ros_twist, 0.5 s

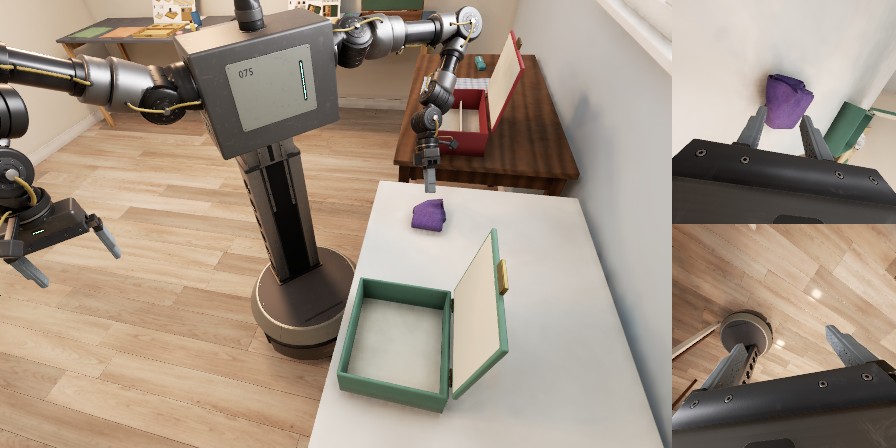R 381 -505 1129, 0 0 -100, 0 -100 0, 110. L 342 362 874, 55 -29 -78, 68 -39 62, 47. Base. Camera 970 -265 1581, -65 30 -70, 49 87 -8

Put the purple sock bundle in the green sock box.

right_twist: {linear: {x: 0.000, y: 0.000, z: 0.000}, angular: {x: 0.00, y: 0.00, z: 0.00}}
right_gripper: {position: 0.110}
left_twist: {linear: {x: 0.011, y: -0.012, z: 0.021}, angular: {x: 0.08, y: 0.25, z: 0.56}}
left_gripper: {position: 0.063}
cmd_vel: {linear: {x: 0.000, y: 0.000}, angular: {z: 0.000}}
